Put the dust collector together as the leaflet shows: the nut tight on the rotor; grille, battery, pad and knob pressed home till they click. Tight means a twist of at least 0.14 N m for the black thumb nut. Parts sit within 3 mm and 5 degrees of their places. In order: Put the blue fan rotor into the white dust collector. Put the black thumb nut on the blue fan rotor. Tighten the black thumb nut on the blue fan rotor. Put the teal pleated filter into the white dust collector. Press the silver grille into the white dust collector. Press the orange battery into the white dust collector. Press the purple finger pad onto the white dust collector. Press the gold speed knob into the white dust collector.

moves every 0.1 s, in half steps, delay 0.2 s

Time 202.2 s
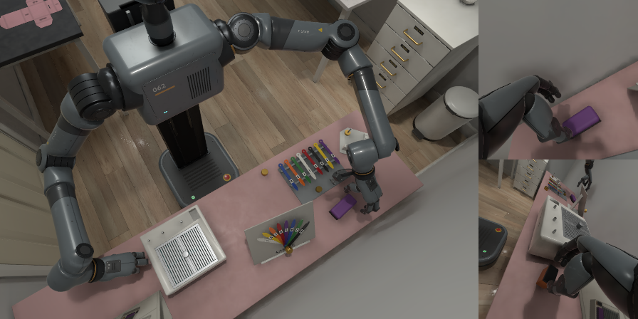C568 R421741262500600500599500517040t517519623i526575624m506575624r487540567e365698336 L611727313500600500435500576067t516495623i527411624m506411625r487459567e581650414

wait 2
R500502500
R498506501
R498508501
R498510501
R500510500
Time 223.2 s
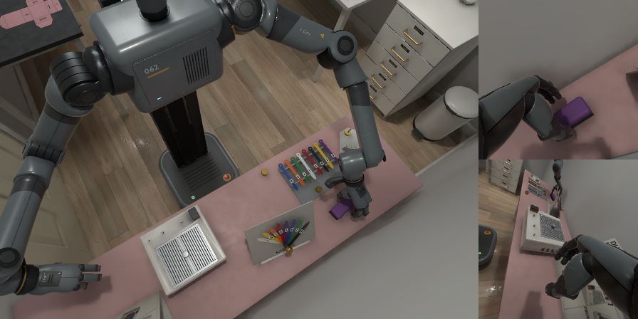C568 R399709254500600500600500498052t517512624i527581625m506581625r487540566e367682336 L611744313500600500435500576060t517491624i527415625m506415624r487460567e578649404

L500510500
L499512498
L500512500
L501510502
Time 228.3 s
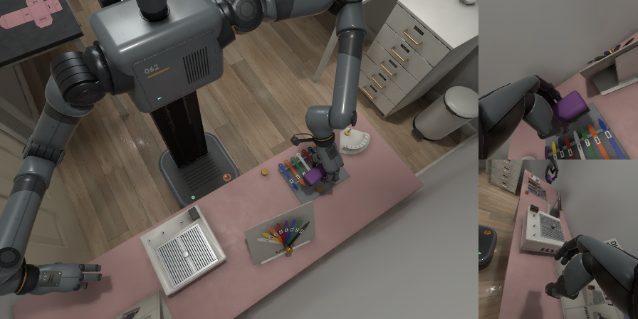C568 R399709254500600500600500498052t517512624i527581625m506581625r487540566e367682336 L574716336500600499442501581040t516482623i526426625m506426624r487458557e579625431

L414494506502504501500
L414496498500504500500
L418496489
L419496478500502500500e506536444
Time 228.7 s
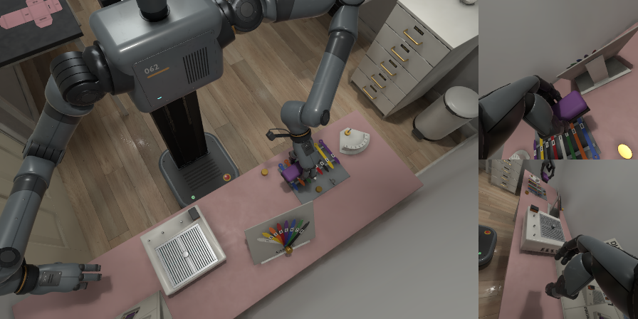C568 R399709254500600500600500498052t517512624i527581625m506581625r487540566e367682336 L555715337500600499444501583040t517482623i526426625m506426624r486457557e580629428

L418498470
L417500464
L418502462500502500500
L418500462
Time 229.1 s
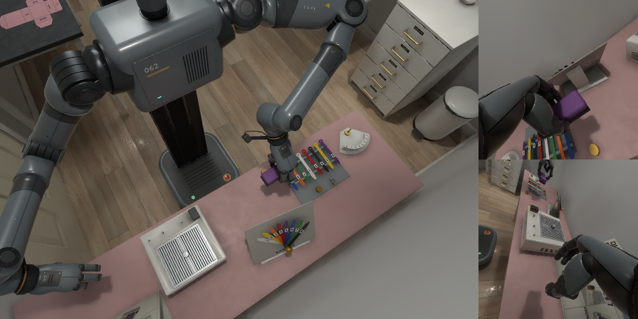C568 R399709254500600500600500498052t517512624i527581625m506581625r487540566e367681336 L537714332500600499445501583040t517482623i526426625m506426624r486457557e581639414

L418498462
L420498461500502500500
L420498461
L420498463
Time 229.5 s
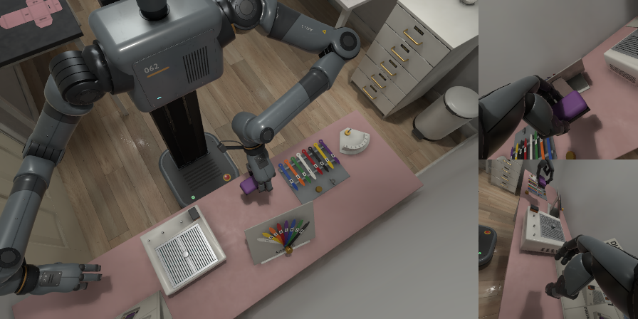C568 R399709254500600500600500498052t517512624i527581625m506581625r487540566e367681336 L519714323500600499446501584040t517482623i526426625m506426624r486457557e576649396

L418498463
L418500463
L418500463500502500500e445498412
L418498462e443470406
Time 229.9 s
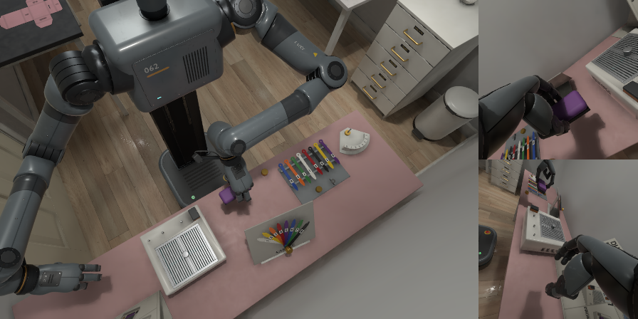C568 R399709254500600500600500498052t517512624i527581625m506581625r487540566e367681336 L502714315500600499446501584040t517482623i526426625m506426624r486457557e565656378

L420498461e437464412
L422500462e432474426
L422500460e429478435
L421498459e423478443
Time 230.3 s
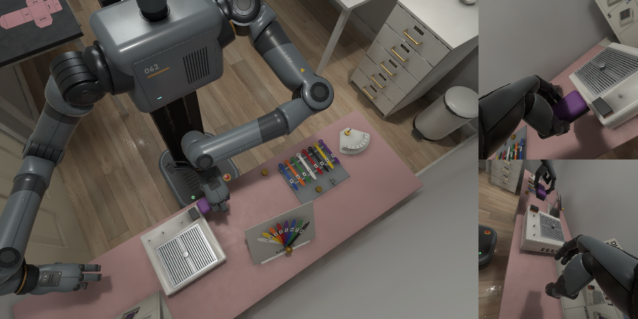C568 R399709254500600500600500498052t517512624i527581625m506581625r487540566e367682336 L484714307500600499447501585040t517482623i526426625m506426624r486457557e551650359

L422498456
L425500457
L429504458e426490468
L434510461
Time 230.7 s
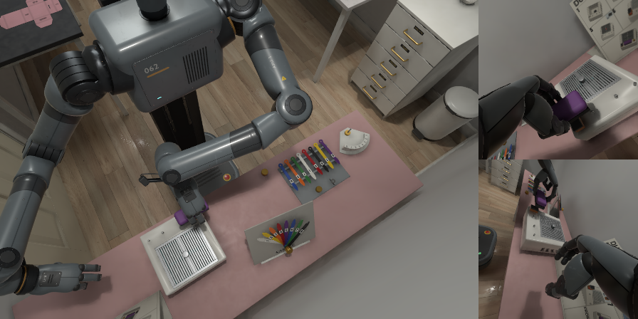C568 R399709254500600500600500498052t517512624i527581625m506581625r487540566e367682336 L467714298500600500447500585040t517482623i526426625m506426624r486457557e534648349

L448520472
L464528483
R501498502 L483530492
L497526497
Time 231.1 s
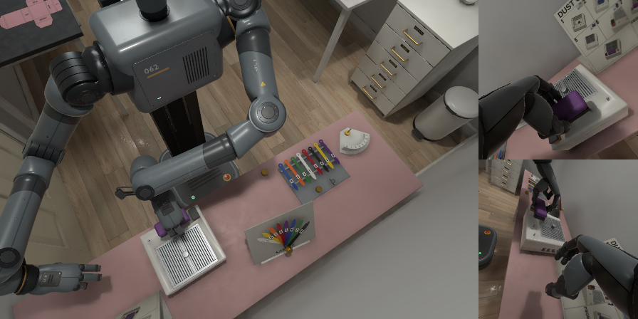C568 R398709254500600500600500498052t517512624i527581625m506581625r487540566e367682336 L454717290500600500447500585040t517482623i526426625m506426624r486457557e520648345

L502516499
L502508499
Lt502474493
hold
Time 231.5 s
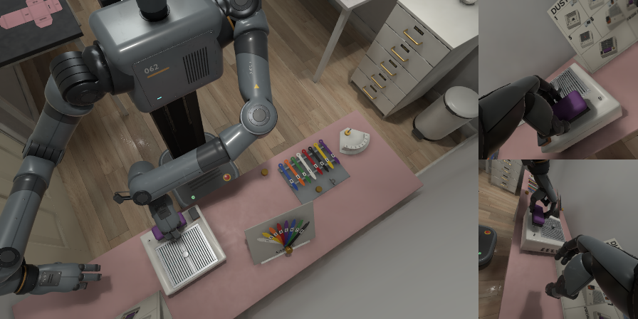C568 R399708254500600500600500498052t517512624i527581625m506581625r487540566e367682336 L453722289500600499447501585040t517482623i526426625m506426624r486457557e519650345

hold
hold
L501502502
L501504502
L501506502500502500500
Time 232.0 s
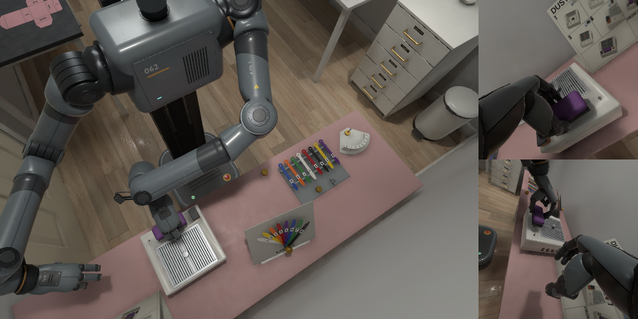C568 R399709254500600500600500498052t517512624i527581625m506581625r487540566e367682336 L453723289500600499447501585040t517482623i526426625m506426624r486457557e519650345

L501506504
L501506504
L501506502
L501506502
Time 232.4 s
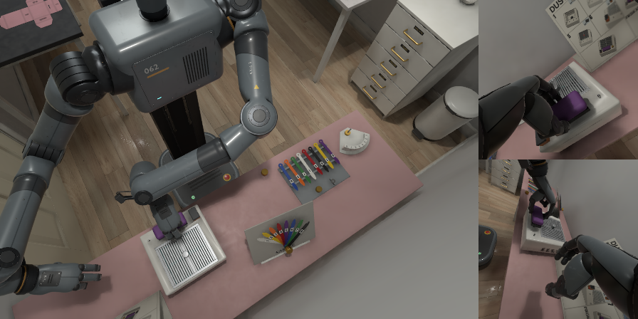C568 R399709254500600500600500498052t517512624i527581625m506581625r487540566e367682336 L453724290500600499448501585040t517482623i526426625m506426624r486457557e519650346

L499506502
L498506501
L500506500
L501506502
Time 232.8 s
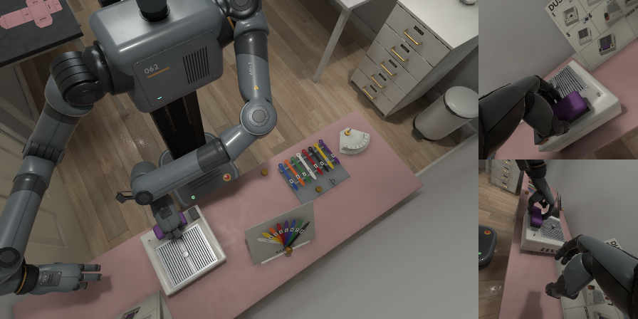C568 R399709254500600500600500498052t517512624i527581625m506581625r487540566e367682336 L453725290500600499447501585040t517482623i526426625m506426624r486457557e519651346

L501506502
L501506502
L500500500
L500496500
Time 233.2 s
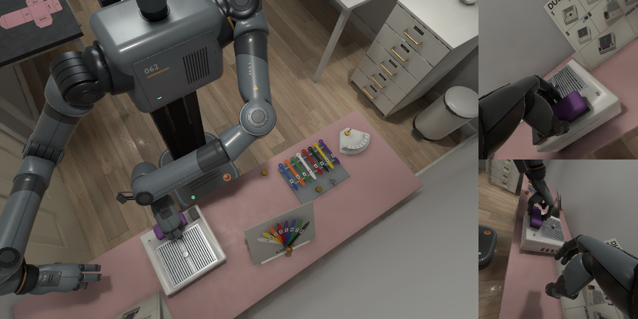C568 R399709254500600500600500498052t517512624i527581625m506581625r487540566e367682336 L453727290500600499448501585040t517482623i526426625m506426624r486457557e518651346

hold
L501498502
hold
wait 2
L501500502
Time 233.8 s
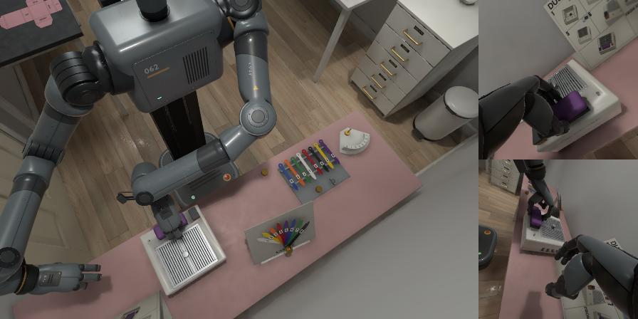C568 R399709254500600500600500498052t517512624i527581625m506581625r487540566e367682336 L453726290500600499448501585040t517482623i526426625m506426624r486457557e519651346

L501504502
L500506500
L500506500
L501504502
L501504502
L500506500
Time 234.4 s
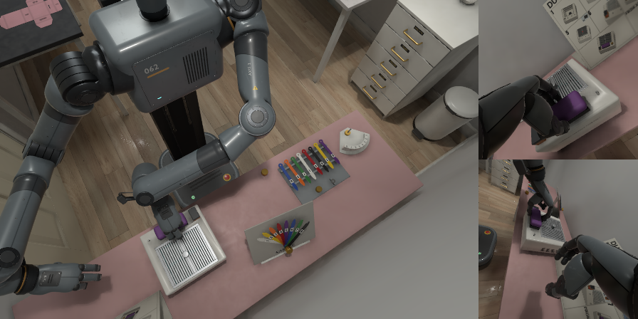C568 R398709254500600500600500498052t517512624i527581625m506581625r487540566e367682336 L453728290500600499448501585040t517482623i526426625m506426624r486457557e518652346

L500506500
L501504502
L501504502
L501504502
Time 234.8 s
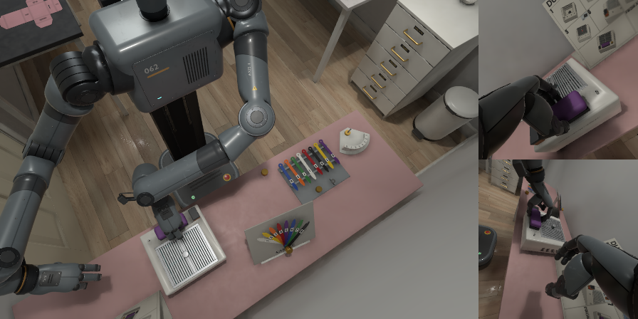C568 R399709254500600500600500498052t517512624i527581625m506581625r487540566e367682336 L453728290500600499447501585040t517482623i526426625m506426624r486457557e518652346

L501504502
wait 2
L501506502
L500508500
L500510500
hold
L500512500
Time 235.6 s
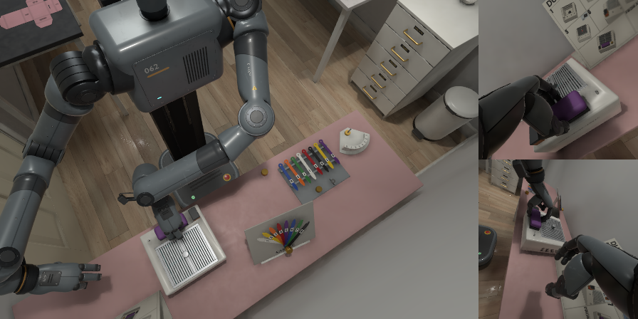C568 R399708254500600500600500498052t517512624i527581625m506581625r487540566e367682336 L453729290500600499447501585040t517482623i526426625m506426624r486457557e518652346

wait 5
L501506502
L501502502
L501498502
L501496502
L501496502
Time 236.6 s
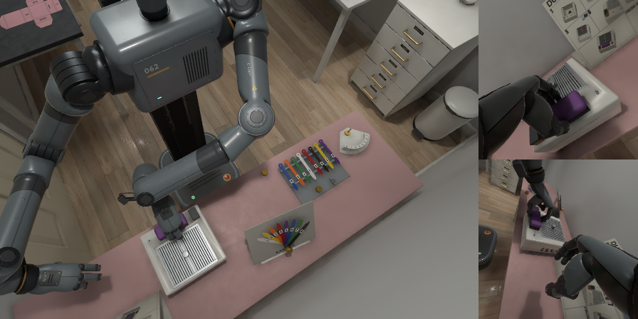C568 R399709254500600500600500498052t517512624i527581625m506581625r487540566e367682336 L453728290500600499447501585040t517482623i526426625m506426624r486457557e518652346

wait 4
Lt501486498i499507499m500507498
L501498502t500499500i500501500m500501500
Lt500501500i500499500m500499500
Lt500501500i500498500m500498500
Lt500502500i500498500m500498500
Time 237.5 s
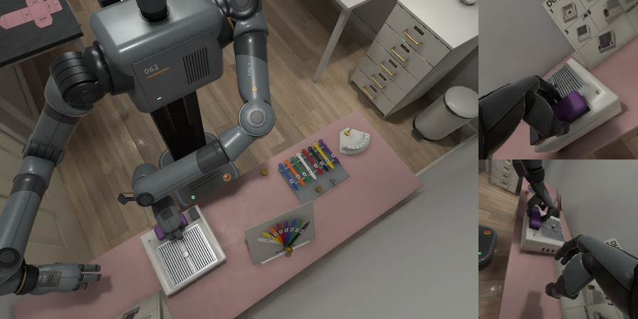C568 R398709254500600500600500498052t517512624i527581625m506581625r487540566e367682336 L453728290500600499448501585043t517484623i526424625m506424625r486457557e518652346

Lt500502500i500498500m500498500
Lt500507500i501493500m500493500r500501504
Lt500506500r500501505
Lt500504500i500496500r500501505
Lm500499500r500501505
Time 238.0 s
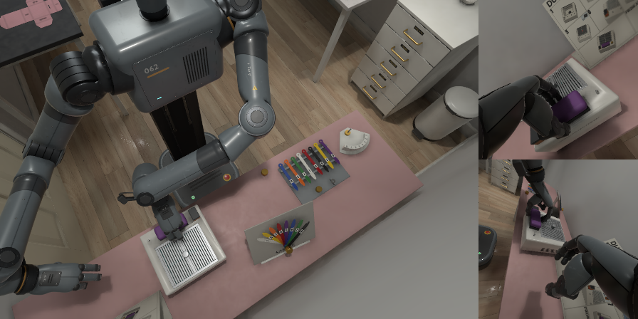C568 R399709254500600500600500498052t517512624i527581625m506581625r487540566e367682336 L453728290500600499448501585055t517489623i527417625m506418625r487458560e518652346

L500496500t500496500i500503500m500503500r500502506
L500480500t500494500i500501500m500502500r500501504
L503464503t501487499i500505500m500505499r500501500
L515452510500502500500t500497500i500501500m500502500r500500501
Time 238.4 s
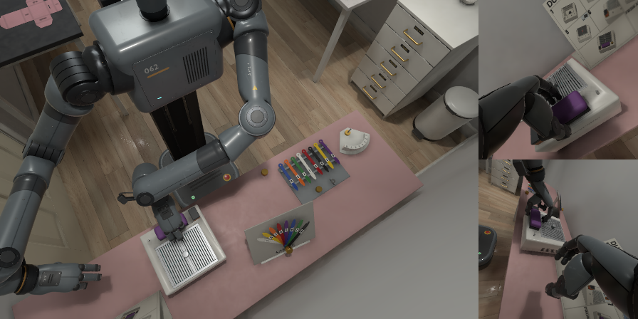C568 R399709254500600500600500498052t517512624i527581625m506581625r487540566e367682336 L453726290500600499448501585053t517488623i527418625m506418625r487460566e519651346

L531450520500504500500t500502500i500501500
L547460532500508500500r500500501e565478510
L560476541502512499500
L568488547502512499500
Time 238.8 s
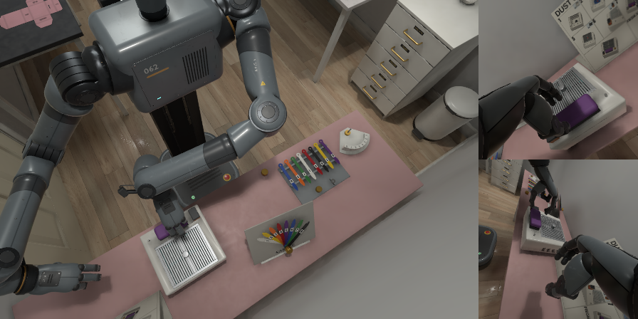C568 R398709254500600500600500498052t517512624i527581625m506581625r487540566e367682336 L459717294500600499450501587048t517485623i527420625m506420625r487460567e528645346

L571496550502512499500
L573500549502510499500e580486539
L573504549502508499500
L573504549502508499500
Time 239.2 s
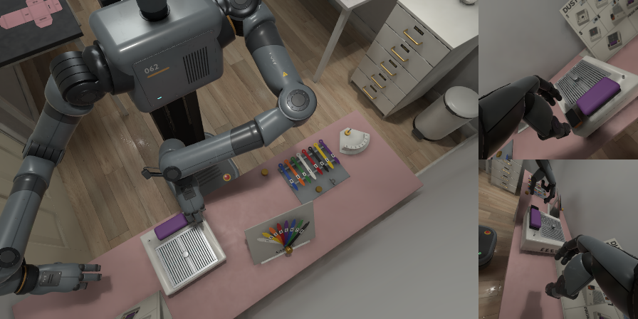C568 R399709254500600500600500498052t517512624i527581625m506581625r487540566e367682336 L474715305500600499458501591050t517486623i527420625m506420625r487460567e546641353

L573502549500508500500
L573502549500508500500
L572500552502508499500
L570498553502506499500
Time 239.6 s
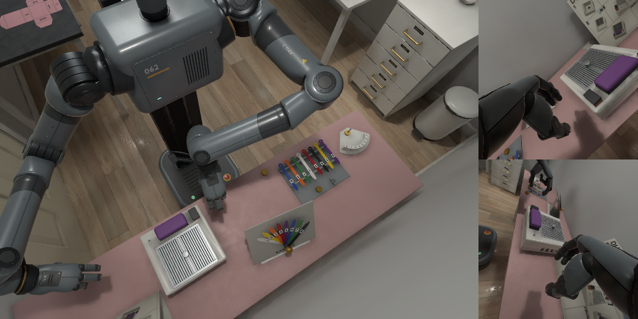C568 R399709254500600500600500498052t517512624i527581625m506581625r487540566e367682336 L490716315499600499464501593050t517486623i527420625m506420625r487460567e562636364

L570500553502506499500
L573502551500508500500
L575502551500508500500
L574504553502508499500
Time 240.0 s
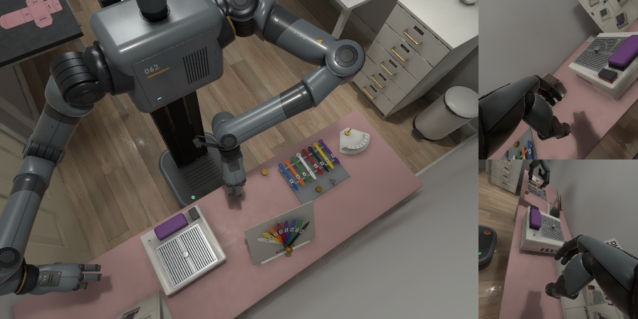C568 R398709254500600500600500498052t517512624i527581625m506581625r487540566e367682336 L506716327500600499469501595050t517486623i527420625m506420625r487460567e574629381

L573504551502508499500
L573500549500506500500
L571498550500506500500
L564500548500506500500
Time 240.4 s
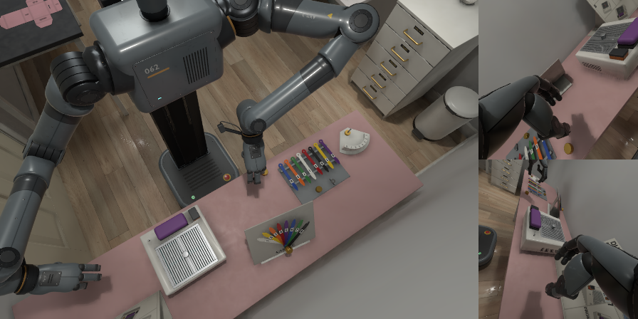C568 R399709254500600500600500498052t517512624i527581625m506581625r487540566e367682336 L522716338500600499475500597050t517486623i527420625m506420625r487460567e580621402

L556502540500506500500
L541502527502504499500
L527500515502502499500
L515500508500502500500
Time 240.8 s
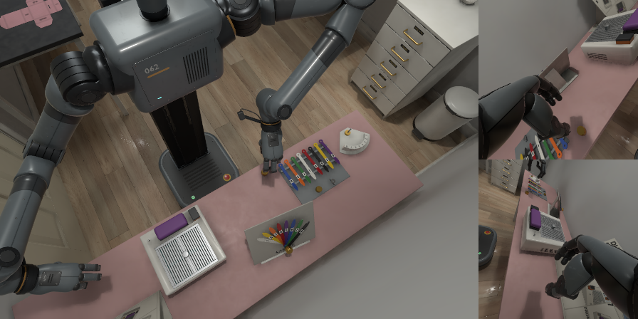C568 R399708254500600500600500498052t517512624i527581625m506581625r487540566e367682336 L534716346500600499479501598050t517486623i527420625m506420625r487460567e580615421

L507500502
L502502501
hold
hold
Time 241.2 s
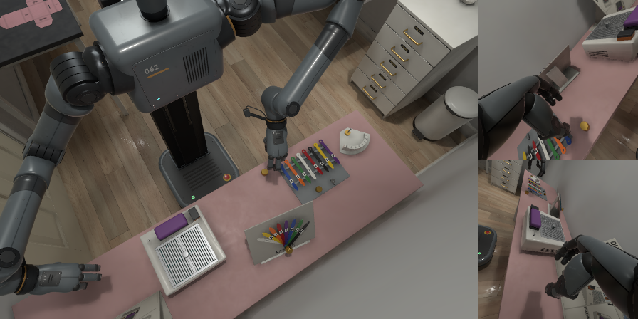C568 R399709254500600500600500498052t517512624i527581625m506581625r487540566e367682336 L536716347500600499480501598050t517486623i527420625m506420625r487460567e579614424

hold
R500504500 L500504500
R500516500e500514500 L500514500e499514498
R500532500e500532500 L500530500e500530500
R500546500e500544500 L500546500e501544498
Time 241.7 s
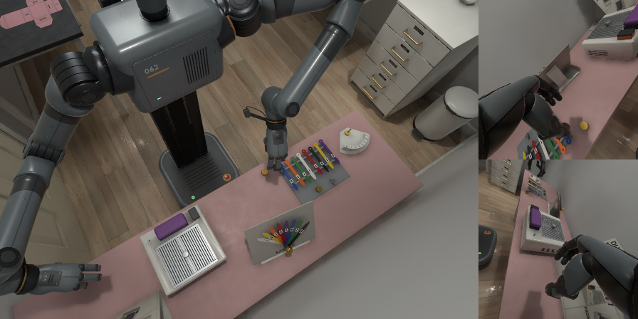C568 R399710254500600500600500498052t517512624i527581625m506581625r487540566e367683336 L536718347500600499480501598050t517486623i527420625m506420625r487460567e580615423

R500552500e501546502 L500554500e503550495
R500550500e501544502 L502550499e501548498
R500542500e500542500 L502542499e500542500
R500540500e500542500 L500542500e500542500
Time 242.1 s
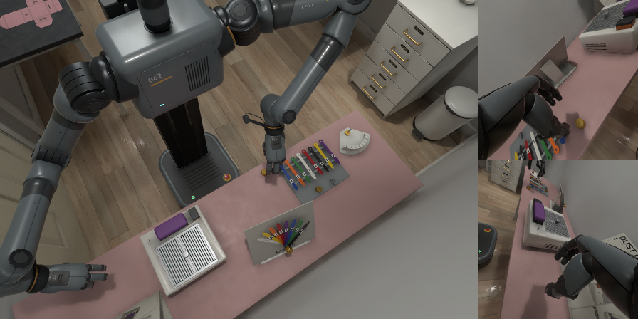C568 R399721254500600500600500498052t517512624i527581625m506581625r487540566e367693336 L536729347500600500480500598050t517486623i527420625m506420625r487460567e580625423

R500540500e500542500 L499542502e500542500
R500532500e499540498 L500532500e499536504
R500518500e499528498 L500516500e498522507
hold
